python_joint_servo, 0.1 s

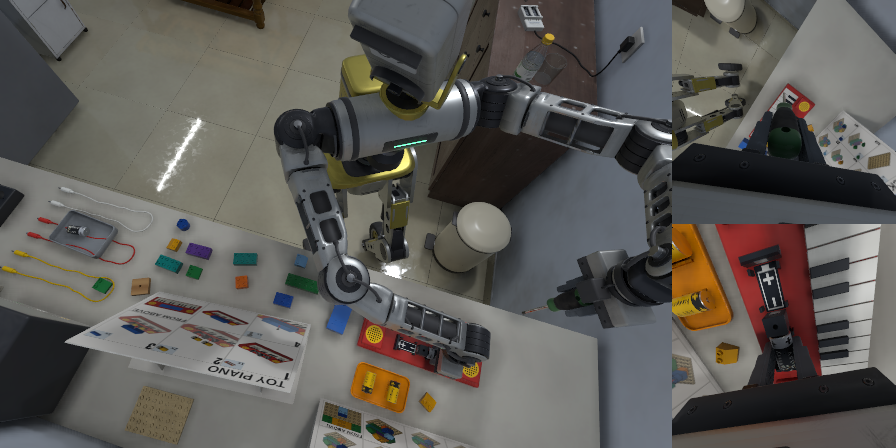R joints 79 1 -98 57 81 -77 2, 525 8 45, 7 -5 -100, -83 55 -8, 24. L joints 114 33 -91 79 -73 105 127, 488 177 352, 0 0 -100, 98 -18 -1, 33. Torso joints 404. Base. Camera 477 -294 937, -37 16 -92, 27 96 6
right.servo_j([1.384, 0.013, -1.719, 0.987, 1.410, -1.347, 0.035])
right.gripper.move(0.024)
left.servo_j([1.981, 0.581, -1.595, 1.379, -1.266, 1.836, 2.225])
left.gripper.move(0.033)
torso.move(0.404)
base.move(0.000, 0.000, 0.000)

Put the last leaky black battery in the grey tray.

right.servo_j([1.339, -0.018, -1.600, 0.757, 1.575, -1.414, -0.214])
right.gripper.move(0.000)
left.servo_j([1.982, 0.581, -1.594, 1.381, -1.265, 1.837, 2.226])
left.gripper.move(0.023)
